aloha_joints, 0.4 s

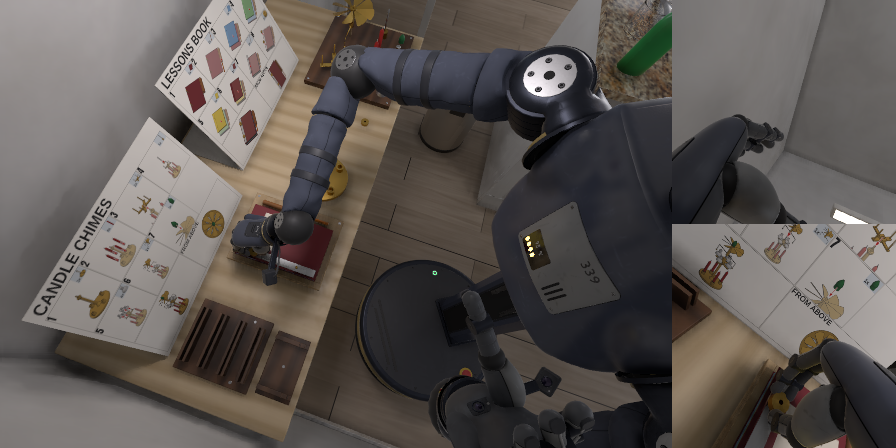R joints 59 42 -92 97 24 -72 98, 554 -220 54, 0 1 -100, 90 -43 0, 14, tips 14 33 124, 24 61 125, 6 62 124, -10 41 57, -22 42 51. L joints 8 7 -24 140 14 25 51, 319 82 620, 16 -70 70, -3 -71 -70, 96, tips 15 12 123, 21 -106 124, 4 -106 125, -13 -107 122, -28 -104 102. Torso joints 792. Camera 462 65 898, -12 -35 -93, -98 20 6
[0.144, 0.121, -0.411, 2.448, 0.253, 0.431, 0.887, 1.00, 0.015, 0.012, 0.123, 0.021, -0.106, 0.124, 0.004, -0.106, 0.125, -0.013, -0.107, 0.122, -0.028, -0.104, 0.102, 1.030, 0.734, -1.605, 1.690, 0.425, -1.255, 1.718, 0.14, 0.014, 0.033, 0.124, 0.024, 0.061, 0.125, 0.006, 0.062, 0.124, -0.010, 0.041, 0.057, -0.022, 0.042, 0.051, 0.792]

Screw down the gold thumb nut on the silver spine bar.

[0.147, 0.120, -0.411, 2.449, 0.253, 0.427, 0.887, 1.00, 0.015, 0.012, 0.123, 0.021, -0.106, 0.124, 0.004, -0.106, 0.125, -0.013, -0.107, 0.122, -0.028, -0.104, 0.102, 0.966, 0.455, -1.394, 1.377, 0.574, -1.802, 2.280, 0.00, 0.017, 0.051, 0.118, 0.022, 0.053, 0.122, 0.006, 0.055, 0.122, -0.010, 0.043, 0.056, -0.021, 0.042, 0.051, 0.791]
